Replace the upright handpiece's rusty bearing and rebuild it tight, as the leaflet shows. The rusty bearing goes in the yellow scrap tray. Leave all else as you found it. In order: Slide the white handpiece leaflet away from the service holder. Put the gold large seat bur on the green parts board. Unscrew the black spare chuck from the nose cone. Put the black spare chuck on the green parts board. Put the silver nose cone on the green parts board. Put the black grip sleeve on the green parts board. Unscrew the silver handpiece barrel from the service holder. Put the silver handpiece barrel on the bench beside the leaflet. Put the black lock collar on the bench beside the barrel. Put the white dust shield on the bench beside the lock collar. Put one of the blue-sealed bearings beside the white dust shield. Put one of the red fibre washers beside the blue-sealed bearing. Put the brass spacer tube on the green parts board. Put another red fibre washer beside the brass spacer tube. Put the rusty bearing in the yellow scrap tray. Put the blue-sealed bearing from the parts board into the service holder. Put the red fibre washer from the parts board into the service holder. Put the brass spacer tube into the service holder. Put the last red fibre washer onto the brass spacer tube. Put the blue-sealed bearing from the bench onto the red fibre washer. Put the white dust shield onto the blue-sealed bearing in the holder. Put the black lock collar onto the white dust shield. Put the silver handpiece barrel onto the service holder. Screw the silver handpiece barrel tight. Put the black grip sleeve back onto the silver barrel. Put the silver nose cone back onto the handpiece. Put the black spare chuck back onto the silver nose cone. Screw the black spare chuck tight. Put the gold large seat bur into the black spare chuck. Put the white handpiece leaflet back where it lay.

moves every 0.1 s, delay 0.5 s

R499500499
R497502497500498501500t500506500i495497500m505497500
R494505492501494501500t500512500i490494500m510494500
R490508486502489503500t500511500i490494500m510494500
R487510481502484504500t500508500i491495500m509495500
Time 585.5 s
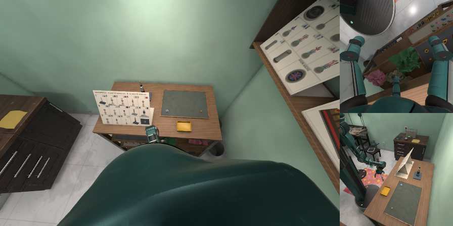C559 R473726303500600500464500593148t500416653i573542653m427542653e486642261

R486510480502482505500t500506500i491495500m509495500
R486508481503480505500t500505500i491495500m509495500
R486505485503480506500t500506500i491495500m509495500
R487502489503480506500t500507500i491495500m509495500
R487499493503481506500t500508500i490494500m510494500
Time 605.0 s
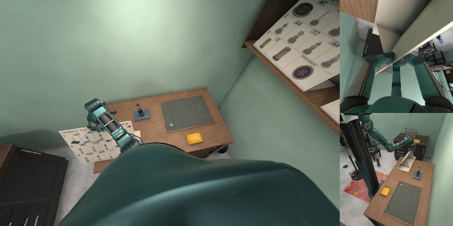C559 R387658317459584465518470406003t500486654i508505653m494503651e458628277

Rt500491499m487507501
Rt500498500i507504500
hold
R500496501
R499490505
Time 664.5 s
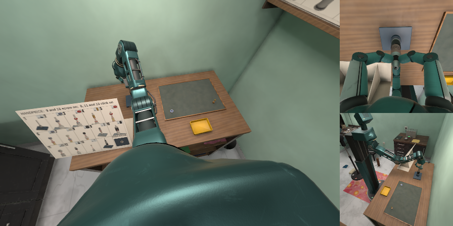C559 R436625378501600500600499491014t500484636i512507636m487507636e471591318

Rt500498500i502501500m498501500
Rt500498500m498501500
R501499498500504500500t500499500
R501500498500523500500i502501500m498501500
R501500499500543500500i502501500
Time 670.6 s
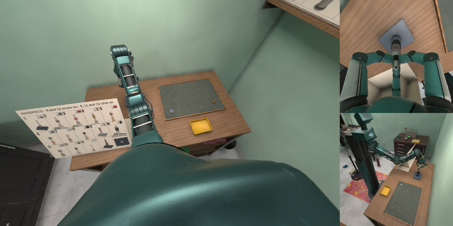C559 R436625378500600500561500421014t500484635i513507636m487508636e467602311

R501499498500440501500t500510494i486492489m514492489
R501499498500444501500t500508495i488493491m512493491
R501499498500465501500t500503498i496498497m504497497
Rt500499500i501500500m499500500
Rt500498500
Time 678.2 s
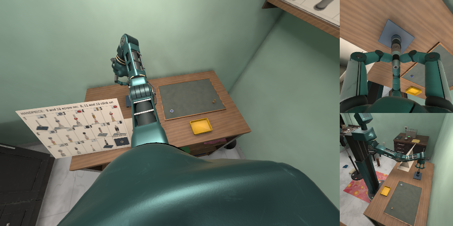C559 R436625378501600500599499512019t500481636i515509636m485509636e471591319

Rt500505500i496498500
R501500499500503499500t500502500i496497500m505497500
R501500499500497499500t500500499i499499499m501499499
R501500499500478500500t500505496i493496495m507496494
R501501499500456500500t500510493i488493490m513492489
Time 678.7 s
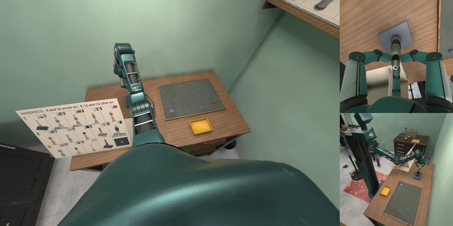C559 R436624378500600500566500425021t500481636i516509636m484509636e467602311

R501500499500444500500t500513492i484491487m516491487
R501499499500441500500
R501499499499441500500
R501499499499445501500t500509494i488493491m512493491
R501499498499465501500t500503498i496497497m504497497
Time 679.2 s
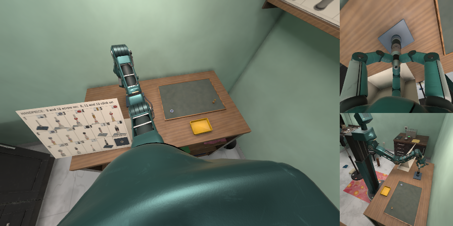C559 R436625378500600500576500435014t500484636i513507636m487507636e469600313

R501499498500486501500t500499500i501500500m499500500
R501499498500498500500t500498500
R501499498500505500500t500498500i501501500m498501500
R501500499500524500500t500498500i502501500m498501500
R501500499500544500500t500498500m498501500
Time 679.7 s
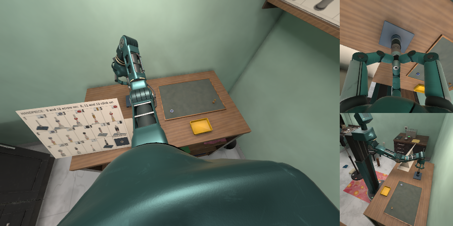C559 R436625378500600500596500527014t500484636i513507636m487507636e471584321

R500500498500555500500
R499499498500557500500
R499500498501557500500i501501500m499501500
R500500498501553500500t500503500i498499500m502499500
R500500498501535500500t500505500i496498500m504498500
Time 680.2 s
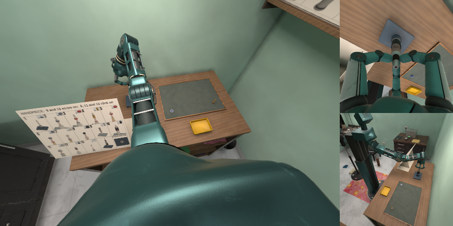C559 R436625378500600500599500511020t500481636i515509636m485509636e471591319

R500500499500515500500
Rt500499500i496498500m500500499
Rt500501499i497498498m503498498
R500500499500500500500t500507495i491495493m510494493
R500500498t500510494i489494491m513492491
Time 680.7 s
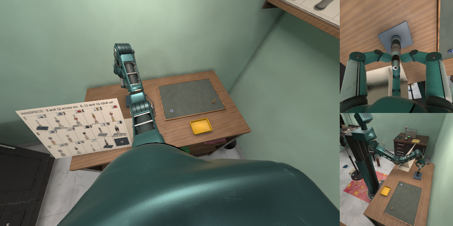C559 R436624378500600500566500425020t500481636i515509636m485509636e468602311

hold
Rm511493492
R500499499500496500500
R500499499500477500500
R501500499500456500500
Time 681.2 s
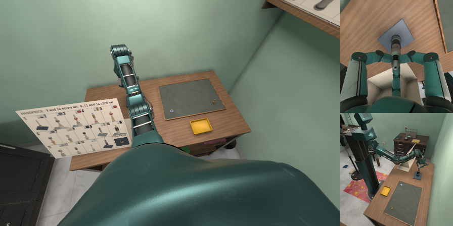C559 R436625378500600500561500421014t500484635i512507636m487508636e467602311

R501500499500444500500m512493491
R501500498500442500500t500509494i487493490m513492490
R501500498500441500500t500511493i486492489m515491488
R501499498500445501500i485491488m516491488
R501499498500464501500
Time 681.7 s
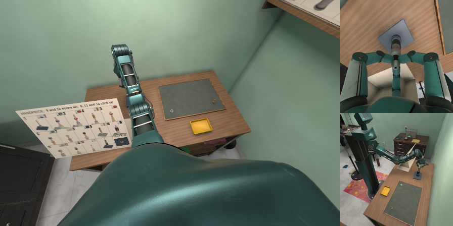C559 R436625378500600500576500435014t500484635i512507636m487508636e469600313

R501499497
R501499497500498500500t500510494i487492490m514492490
Rt500508495i489493491m512493491
Rt500509494i487492490m513492490
Rt500508495i489494492m511493492
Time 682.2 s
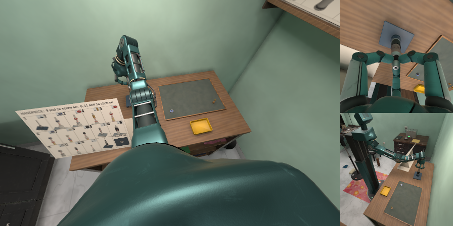C559 R436625378500600500596500528014t500484635i512507636m487508636e471584321

Rt500503499i496498498m504498498
R501500498500501500500t500499500i501500500m499500500
R501500498500502500500t500499500
R501500498500506500500t500498500i501501500m498501500
R501500498500524500500t500498500i502501500m498501500
R501500498500544499500t500497499i502501499m497502499
R500500498500555500500
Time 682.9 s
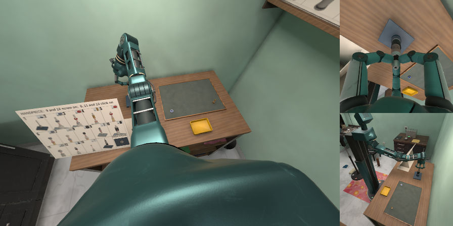C559 R436624378500600500594500533014t500484636i513507636m487508636e471583321

R500499498501557500500m499501500
R500500498501556500500t500500501i502501501
R499500499500553500500t500503501i499499501m501499501
R499500499500535500500t500505501i497498501m504498501
R500500499501515500500t500505500i496498500
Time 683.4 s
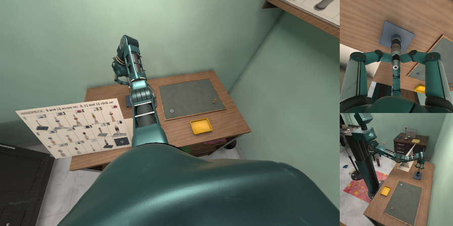C559 R436625378500600499600499491021t500480636i516509636m484509636e471594317

Rt500504500i496497500m504497500
R501500498500497500500t500500499i499500499m501499499
R501500498500478499500t500504497i494497496m506496495
R501500499500456499500t500508494i489493491m512493491
R501499499500443500500t500512492i486492488m514492488
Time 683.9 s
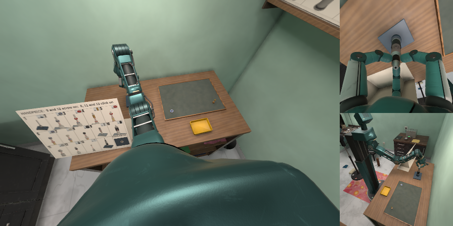C559 R436624378500600500562500422018t500483636i515508637m485509637e467602311

R501497499499441501500t500511493i487492489m513492489
R501497499500441501500m513492490
R501496498500445501500
R500497498500465501500
R500498498500486501500
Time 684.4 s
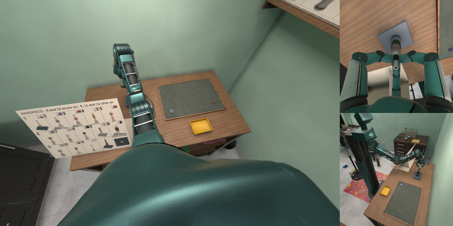C559 R436625378501600500588499452014t500484636i513507636m487508636e470598315

hold
R501499498500500500500
hold
hold
R501497498
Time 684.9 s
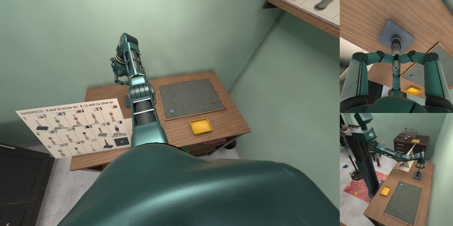C559 R436624378500600500595500532014t500484635i513507635m487508636e471583321

R501496498
R501496498
hold
hold
hold
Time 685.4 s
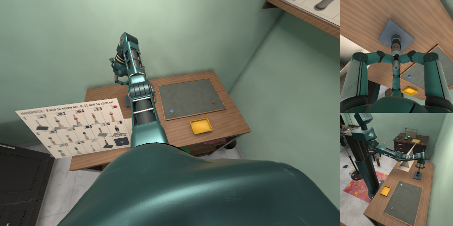C559 R436624378500600500594500533014t500484635i513507636m487508636e471583321

R502491499
R505483499500502500500
R513483500500506500500
R522492501500510500500
R533502502500514500500
R540508504500517500500
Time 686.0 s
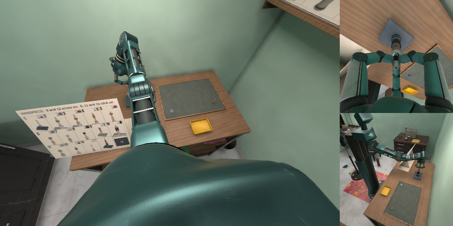C559 R436623378500600500595500533014t500484635i513507636m487508636e471582322

R544513505500519500500
R545516505500519500500
R546519504500520500500
R546519505500520500500
R546519505500520500500
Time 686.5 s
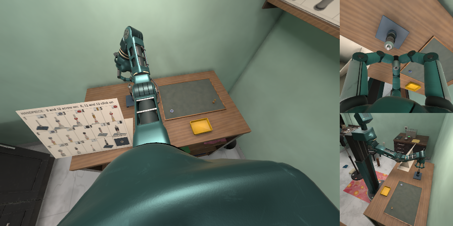C559 R446618379500600500599500517014t500484635i513507636m487508636e478588322

R546519505500519500500
R545519505500520499500
R545519505500520499500
R545518505500520500500
R546519505500519500500
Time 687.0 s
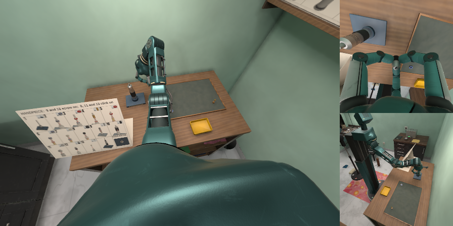C559 R469627382500600500598500482014t500484635i513507636m487508636e491598318

R546518505501519499500
R545519505501520499500
R545519505501520500500
R545518505500520500500
R546518505500520499500
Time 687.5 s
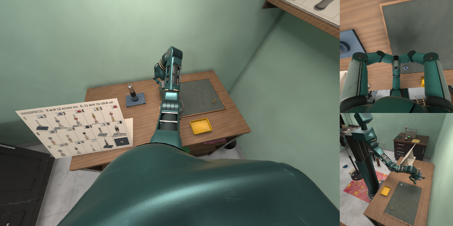C559 R493637385499600499586500449014t500484635i513507636m487508636e503604315

R544518505501519499500
R540519504501517500500
R534519503501514500500
R521518502501509499500i487491490m513491490
R510517501501505499500i487491490m513491490
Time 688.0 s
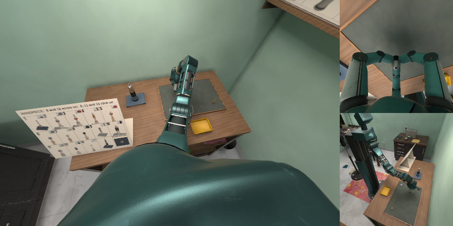C559 R516647388500600499563500422014t500484635i513507636m487508636e513605312

R502511499i487491490m513491490
Ri487491489m513491490
R500500499i487491489m513491490
Ri487491489m513491490
Ri487491489m513491490
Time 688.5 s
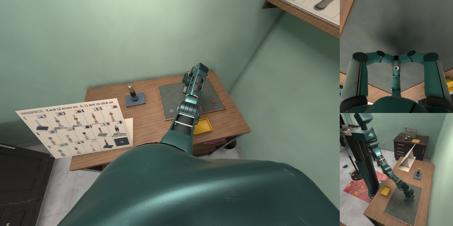C559 R532657391500600500542500409014t500484635i513507636m487508636e518603312

Ri487491489m513491490
Ri487491489m513491490
R499499499i487491489m513491490
Ri487491489m513491490
R499499499i487491489m513491490
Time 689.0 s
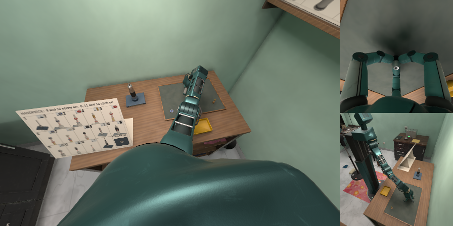C559 R533659391500600500542500409014t500484635i513507636m487508636e518603312

Ri487491489m513491490
Ri487491489m513491490
Ri487491489m513491490
R500502499499500500500i487491489m513491490
R500506499498500500500i487491489m513491490
R500508500497500500500i487491489m513491490
R499508499i487491489m513491490
R500505499t500505497i493495495m507495495
Rt500501500i499500500m501500500
Rt500499500i501500500m499500500
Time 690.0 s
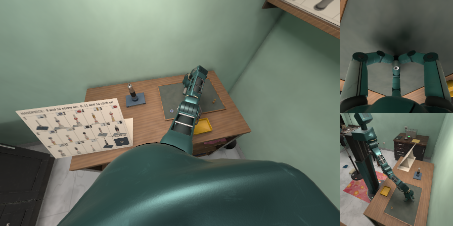C559 R532660391500600499542499409014t500484635i513507636m487508636e518601313

Rt500498500i501501500m499501500
Rt500498499i502501499m499501499
Rt500497499i502501499m498501499
Rt500493500i507504500m493504500
Rt500495501m494503501
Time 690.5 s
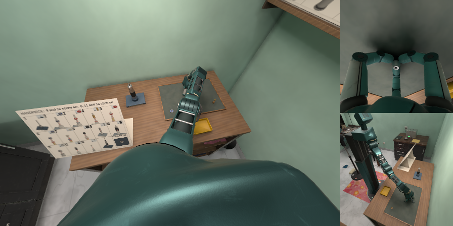C559 R532662391500600497542497409016t500483636i514508636m486508637e518599314

hold
hold
hold
hold
hold
R499488498
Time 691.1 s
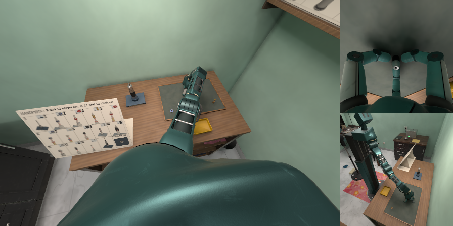C559 R532662391500600497542497409030t500476636i520512636m480512636e518599314

R497477498t500497500i502501500m498501500
R487468497501498500500t500495500i504502500m496502500
R475466495500496500500
R462469493500494501500
R453474492500493501500
R449478491500493500500
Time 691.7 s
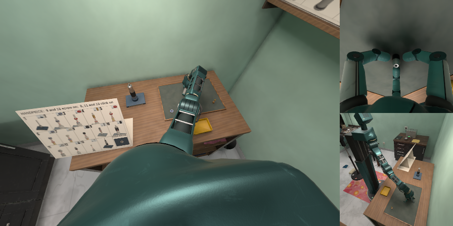C559 R532658391500600497542497409033t500475636i522513636m479512637e518600313

R447478492500493500500
R447478491500493500500
R448477491500493501500
R448477491500492501500
R448478492500492500500
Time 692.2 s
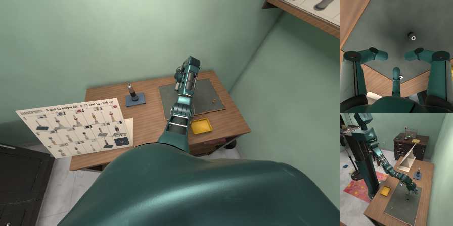C559 R513643388500600499550499414041t500471636i525514636m475514637e509606312

R447478492500493500500
R447477492500493500500
R448477491500493501500
R448478491500492501500
R448480492500492501500
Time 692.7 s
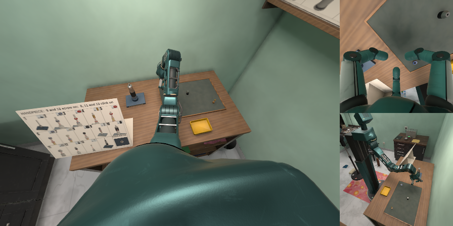C559 R486632384500600499561499421041t500471636i525514636m475514637e495607313

R447483491500492500500
R447489491500493500500
R451496492500493500500
R462500493500495501500
R475501495501497501500
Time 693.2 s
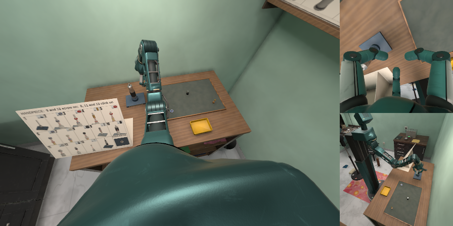C559 R459621381500600500571500430041t500471636i525514636m475514637e481602315

R488501497
hold
hold
hold
hold
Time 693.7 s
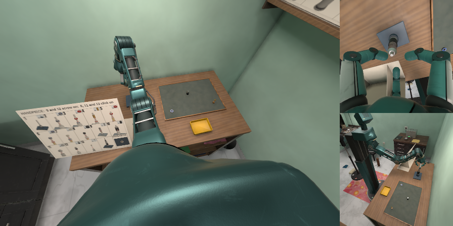C559 R437618378500600500578500437041t500471636i525514636m475514637e469597315

R501500499500499500500
R502500499
R502499500500500500500
hold
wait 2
R500508498
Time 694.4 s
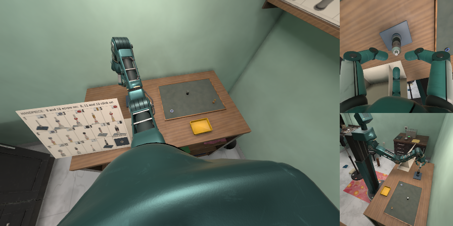C559 R436619378500600500579500438041t500471636i525514636m475514637e468598314

R500516498
R500523499
R501524499
R501520499
R501514499
R500507499
